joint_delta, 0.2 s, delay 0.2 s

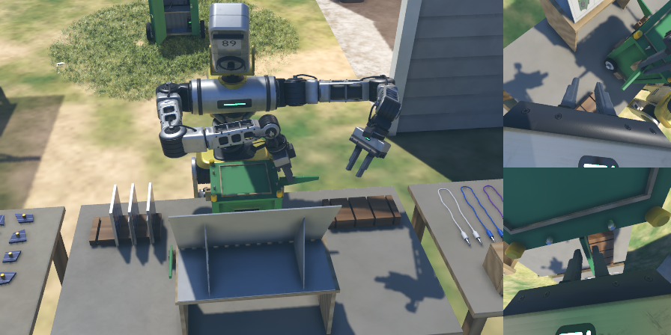R joints 93 -1 -83 92 93 -77 4, 349 159 247, 0 34 -94, -100 1 1, 20. L joints 115 77 -97 96 -62 83 -33, 445 342 330, 25 -45 -86, -82 -57 6, 30. Torso joints 485. Base. Camera 1713 -99 1334, -79 8 -61, 10 100 0

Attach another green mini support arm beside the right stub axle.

R537554555502555427400500 L459435497355638604484500 B500500500
